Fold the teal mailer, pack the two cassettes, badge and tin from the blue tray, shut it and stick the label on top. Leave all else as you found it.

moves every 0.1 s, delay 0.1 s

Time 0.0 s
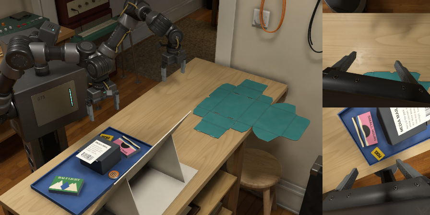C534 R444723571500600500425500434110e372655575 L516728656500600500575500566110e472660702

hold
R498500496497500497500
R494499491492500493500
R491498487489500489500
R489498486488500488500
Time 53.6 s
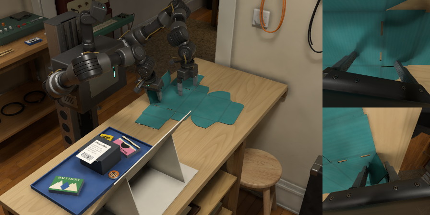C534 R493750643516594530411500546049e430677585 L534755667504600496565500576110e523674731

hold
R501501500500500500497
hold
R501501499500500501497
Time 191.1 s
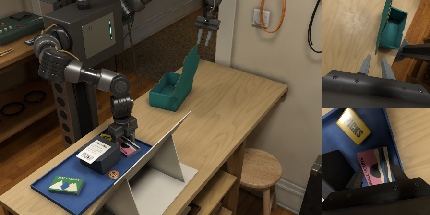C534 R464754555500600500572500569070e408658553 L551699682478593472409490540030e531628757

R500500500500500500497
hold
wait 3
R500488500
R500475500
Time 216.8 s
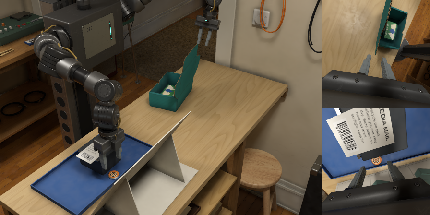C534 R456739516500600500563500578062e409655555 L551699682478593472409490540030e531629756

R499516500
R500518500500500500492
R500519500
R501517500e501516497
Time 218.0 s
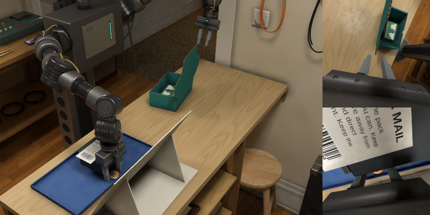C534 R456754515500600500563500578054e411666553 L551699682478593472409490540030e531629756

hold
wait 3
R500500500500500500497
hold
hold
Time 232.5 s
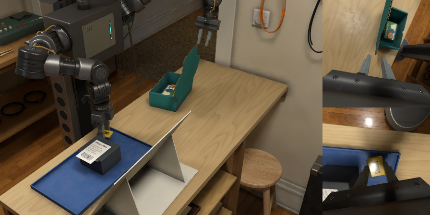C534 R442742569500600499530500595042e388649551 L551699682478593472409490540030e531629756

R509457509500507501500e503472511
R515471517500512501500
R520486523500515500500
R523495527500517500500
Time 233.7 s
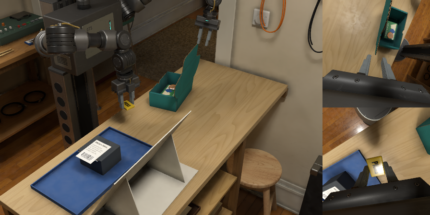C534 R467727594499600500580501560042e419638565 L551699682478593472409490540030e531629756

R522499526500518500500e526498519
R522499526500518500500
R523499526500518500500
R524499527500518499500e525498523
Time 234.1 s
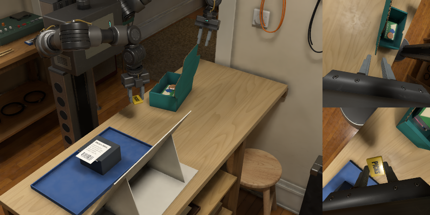C534 R477726604500600500593501537042e430638573 L551699682478593472409490540030e531629756

R524499528500517499500e524491528
R523498529500517500500
R523498531500518500500
R523500533500518500500
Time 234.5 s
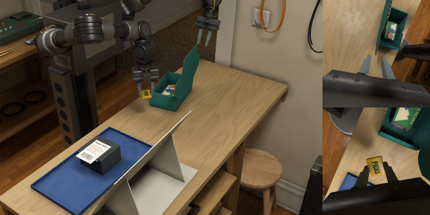C534 R487726615499600499599501513042e440636584 L551699682478593472409490540030e531628756

R524501534500518499500
R524501536500518499500e524504533
R524501538501518499500
R524501540500518500500
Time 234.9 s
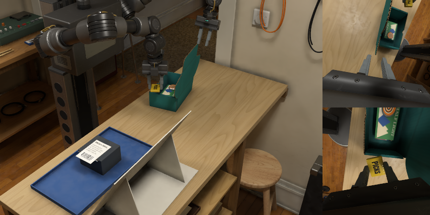C534 R497726629500600499599500487042e451639596 L551699682478593472409490540030e531629756

R524504540500518500500e522506541
R522513537500516500500
R518522529500512499500
R511529517500507499500
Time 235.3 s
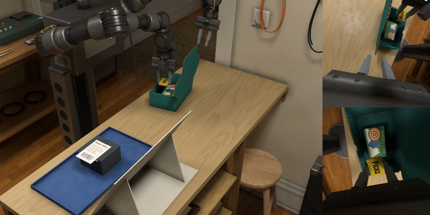C534 R507730644499600500593501464042e460644611 L551699682478593472409490540030e531628757

R505530506
R501526500501501500500
R500520500
R500516500
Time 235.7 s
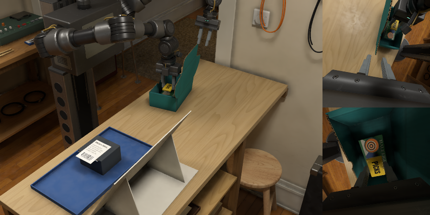C534 R509741647499600500591501460042e463652612 L551699682478593472409490540030e531628757

R499512500
R499507500
hold
hold
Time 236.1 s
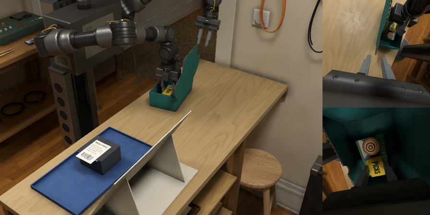C534 R509745647500600500592501460042e464654611 L551699682478593472409490540030e531628757

R500500500
Re499496502
hold
hold
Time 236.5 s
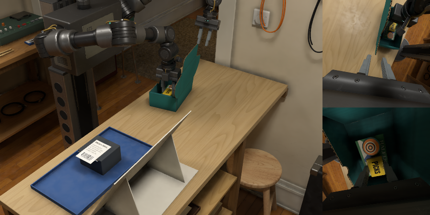C534 R509745647500600500592500460042e464653612 L551699682478593472409490540030e531629756

hold
R500500500500500500510
hold
hold
hold
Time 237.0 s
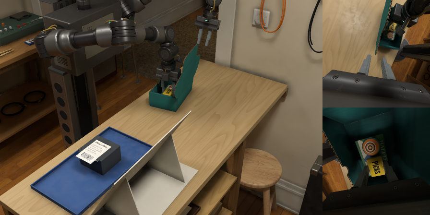C534 R510745647500600500592500460052e464653612 L551699682478593472409490540030e531629756

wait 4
R499498499 L500501500
R499495499e500496499 Le502498500
R500491500e500491500 Le503496500
R500487500e501487501 Le505494501
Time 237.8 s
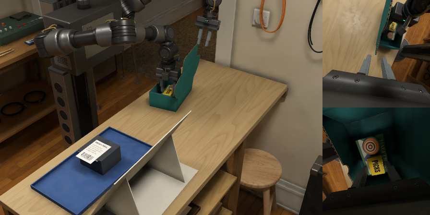C534 R509743647500600500592500460052e464651612 L551699682478593472409490540030e532628757

R500484500e500484501 Le506493501
R500481500e500481500 Le506491501
R499481500e500481500 Le506491501
R499481500e500482500 Le506491501
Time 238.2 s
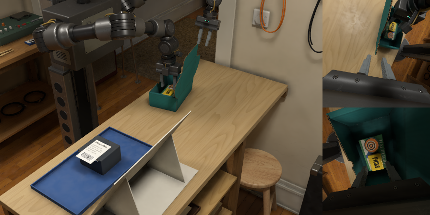C534 R509736647500600500592500460052e464644612 L551699682478593472409490540030e534625757

R500484500e500484500 Le505492500
R500487500e500487501 L499500500e504494500
R500491500 L500499500
R500495500e500495500 Le501498500
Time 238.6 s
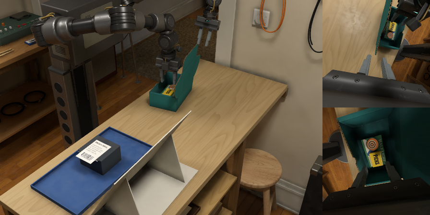C534 R509731647500600500592500460052e464639612 L551699682478593472409490540030e536622757

hold
hold
hold
hold
R498494498500493500503
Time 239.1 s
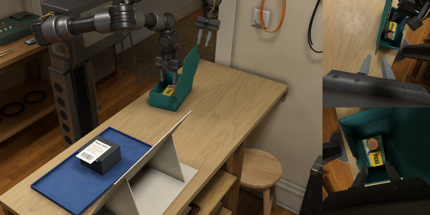C534 R509730647500600500592500460052e464638612 L551699682478593472409490540030e536622757

R496489496500486500500
R495486495500482500500
R495486495500481500493
R495486495500480500500
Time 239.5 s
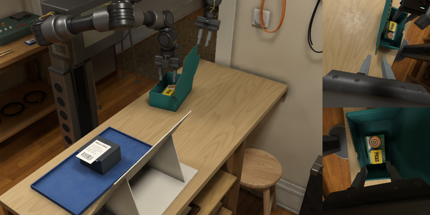C534 R508726646500600500598500478055e462633611 L551699682478593472409490540030e536622757

R495485495500480500495
R495485495500480500500
R495485495500480500500
R495486494500481500500
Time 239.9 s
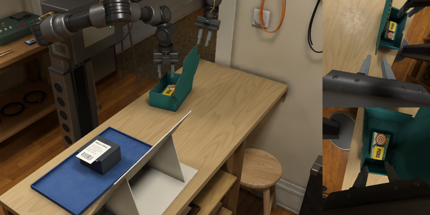C534 R506720644500600500600500506047e459627609 L551699682478593472409490540030e536622757

R495486493500480500500
R496487493500480500503
R496487493500480500496
R496488493500481500500e492485500
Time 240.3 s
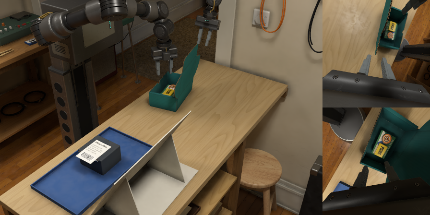C534 R504715641500600500594500534047e456622608 L551699682478593472409490540030e536622757

R497488492499481500492
R497489493500480500500
R497490492500480500500
R498491491500480500500
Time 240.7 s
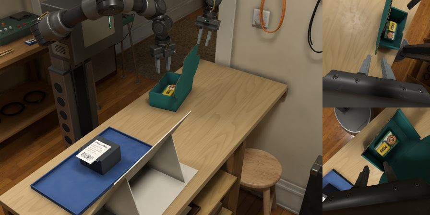C534 R503710638500600500581500558042e452616607 L551699682478593472409490540030e536622757

R498491491500481500500
R498491491500481500500
R499492491500480500497
R499493490500480500500
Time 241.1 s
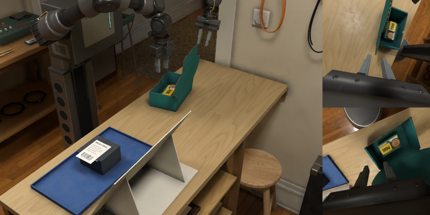C534 R502707635500600499562500578042e449613606 L551699682478593472409490540030e536622757

R499493489500480500506
R500493489500480500500
R500493489500480500500
R500493488500481500500e494490502
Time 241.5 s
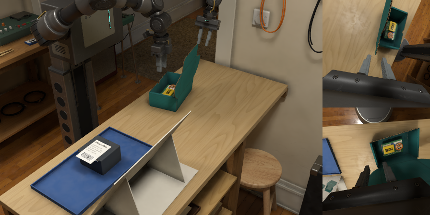C534 R502704630500600500537500593038e447610606 L551699682478593472409490540030e536622757

R501494488500481500500
R502495488500480500500
R502495488500480500496
R503494489500480500500
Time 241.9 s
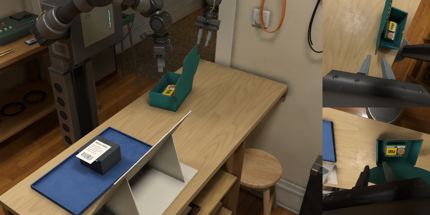C534 R502702626500600500510500599038e445606606 L551699682478593472409490540030e536622757

R503495489501481500500
R504496490501481500500
R504497490501480499500
R505497490501480499500e499502494
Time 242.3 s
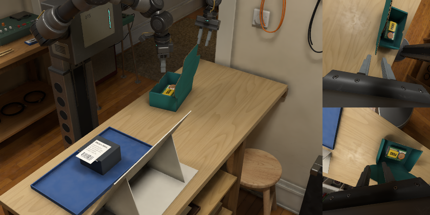C534 R503700621500600501483499599034e443605606 L551699682478593472409490540030e536622757

R506497489502480499497e500506490
R506497490502481499500
R507498490502481499500e501505494
R509499492503480499500
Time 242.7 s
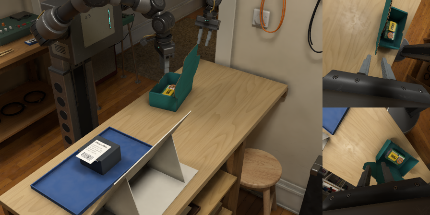C534 R506699617501600504456497590031e443607603 L551699682478593472409490540030e536622757

R511500492504481499500e506511493
R512500492504481499500
R512501492504481499497e507512497
R513502493504481499507
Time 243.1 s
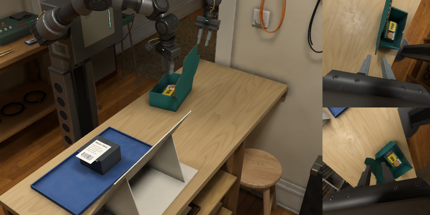C534 R510699613501600509433494574031e446611601 L551699682478593472409490540030e536622757

R513502493505481499500e510515499
R513502493505481498500
R512502493504482498500
R511502494504484499500
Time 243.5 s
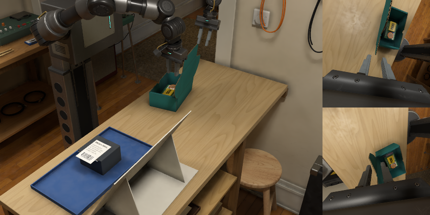C534 R515700610500599516416491553028e449616601 L551699682478593472409490540030e536622757

R509501496503488499500e510512506
R505500497502493500503
R502500499
hold
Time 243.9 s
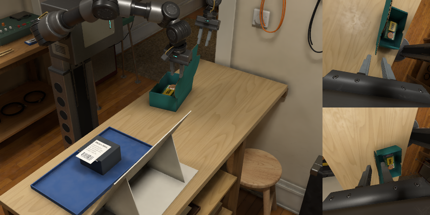C534 R518700609498598520409490540028e452619603 L551699682478593472409490540030e536622757

R499500500500500499495
hold
hold
hold
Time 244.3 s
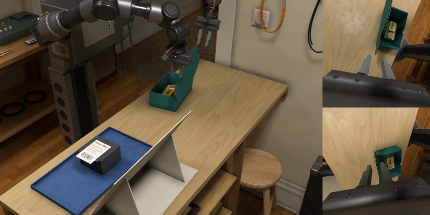C534 R518700609498598520409491540026e452619603 L551699682478593472409490540030e536622757

hold
R500500499 L500500498 B500500501
R500500497500501500500 L501500496500501500500 B498500503
R500500494 L502500494 B496500507
R501500492500501500500 L503499492500501500500 B495500511
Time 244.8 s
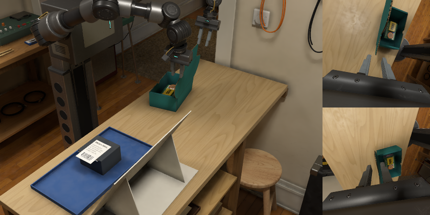C534 R518700609498598520409490540026e452619603 L551700682478593472409490540030e535622757

R501499491500501500500 L505499490500501500500 B494500514
R501500489499502500500 L507500486500502500500 B492500517
R501500484499503500500 L507500481500503500500 B490500519
R499500481500503500500 L507499478500503500500 B490500520
